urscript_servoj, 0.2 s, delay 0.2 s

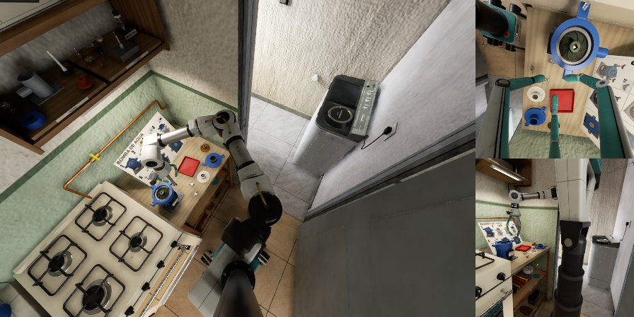R joints 91 36 -103 88 -89 78 -116, 539 -112 995, -1 0 -100, 98 -21 0, 48, tips 0 -31 200, 26 15 200, -27 15 200. Torso joints 479. Base. Camera 18 -58 1984, 28 -36 -89, -78 -62 0
servoj([1.5902, 0.6226, -1.8056, 1.5389, -1.5524, 1.3545, -2.0220])
rq_move(185)
set_thumb([0.000, -0.031, 0.200])
set_index([0.026, 0.015, 0.200])
set_middle([-0.027, 0.015, 0.200])
set_torso([0.479])
set_base([0.000, 0.000, 0.0000])

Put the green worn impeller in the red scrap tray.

servoj([1.5680, 0.4351, -1.7798, 1.3988, -1.5432, 1.3650, -1.9733])
rq_move(189)
set_thumb([0.000, -0.029, 0.200])
set_index([0.025, 0.015, 0.199])
set_middle([-0.026, 0.015, 0.199])
set_base([0.000, 0.000, 0.0001])
